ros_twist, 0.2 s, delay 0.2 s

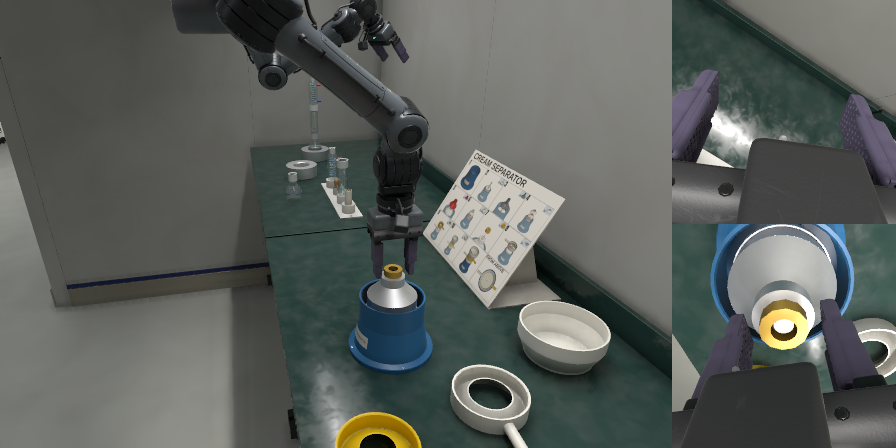R 291 -530 187, 1 -2 -100, 100 -2 1, 54. L 574 334 501, 61 25 -75, 40 -92 2, 94. Base. Camera 18 -1290 642, 19 89 -41, 98 -21 -2

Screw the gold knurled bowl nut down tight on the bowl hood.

right_twist: {linear: {x: 0.000, y: 0.000, z: 0.000}, angular: {x: 0.00, y: 0.00, z: 0.00}}
right_gripper: {position: 0.048}
left_twist: {linear: {x: 0.000, y: 0.000, z: 0.000}, angular: {x: 0.00, y: 0.00, z: 0.00}}
left_gripper: {position: 0.094}
cmd_vel: {linear: {x: 0.000, y: 0.000}, angular: {z: 0.00}}
